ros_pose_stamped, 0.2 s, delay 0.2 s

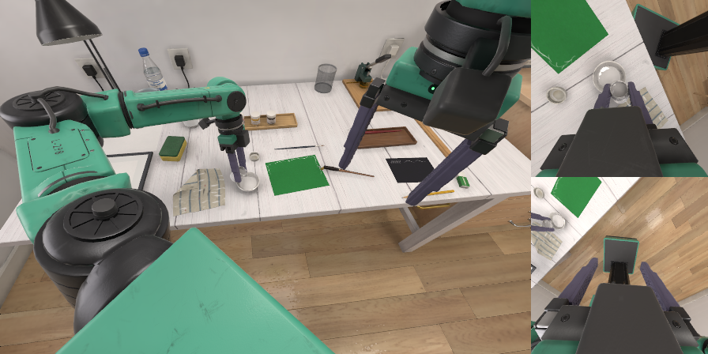R 329 36 338, 0 0 -100, 0 -100 0, 80. L 357 342 63, -16 -27 -95, -91 -32 25, 31. Camera 110 48 555, 46 38 -80, 63 -78 0
right_pose: {position: {x: 0.3286, y: 0.0363, z: 0.3380}, orientation: {x: 1.000, y: 0.000, z: -0.001, w: 0.001}}
right_gripper: {position: 0.0800}
left_pose: {position: {x: 0.3574, y: 0.3417, z: 0.0630}, orientation: {x: 0.812, y: -0.561, z: 0.010, w: 0.161}}
left_gripper: {position: 0.0310}

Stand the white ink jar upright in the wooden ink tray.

right_pose: {position: {x: 0.3288, y: 0.0363, z: 0.3377}, orientation: {x: 1.000, y: 0.000, z: -0.001, w: 0.000}}
left_pose: {position: {x: 0.3597, y: 0.3405, z: 0.0681}, orientation: {x: 0.771, y: -0.566, z: 0.203, w: 0.211}}
left_gripper: {position: 0.0215}
